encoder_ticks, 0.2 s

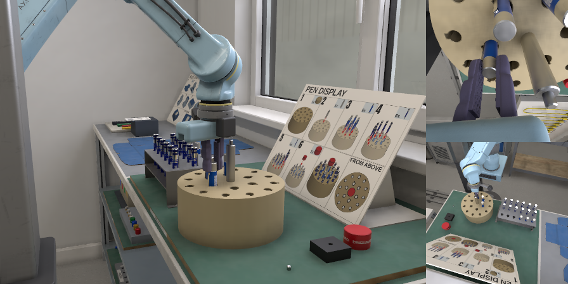R joints 48 38 -53 117 27 55 24, 86 -441 151, 0 0 -100, 26 -97 0, 15. Torso joints 524. Camera -627 -163 350, 92 -35 -20, -36 -93 0
2596,2475,1448,3374,2360,2670,2326,15,524

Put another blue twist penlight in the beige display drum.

2598,2476,1448,3372,2359,2671,2325,30,524
